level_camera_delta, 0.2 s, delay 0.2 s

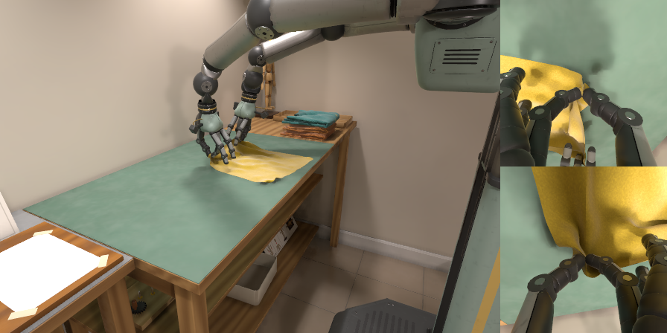R -39 334 1176, -20 98 -1, -48 -11 -87, 0, tips 0 -7 146, 23 78 145, 0 9 148, -23 78 145. L -140 333 990, -1 99 13, -87 -7 48, 0, tips 0 8 145, 23 -78 145, 0 -9 147, -23 -77 145. Base. Camera 1207, 0 36 93, 100 1 0

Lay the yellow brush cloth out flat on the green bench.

R499501500500500500501t500532478i500500500m500455466r500500500 L500501500t500471481i500500500m500544467r500499500 B541500499
